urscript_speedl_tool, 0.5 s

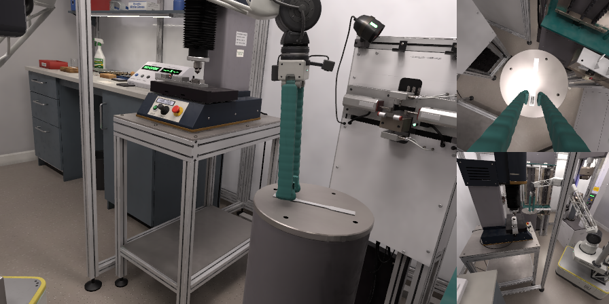R 179 317 797, 8 100 -3, -38 0 -93, 33. Camera 1151, 2 29 96, 100 -8 0

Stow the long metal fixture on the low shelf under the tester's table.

speedl(in_tool([-0.088, -0.050, -0.147, 0.07, 0.32, -0.17]), a=5)
rq_move(163)
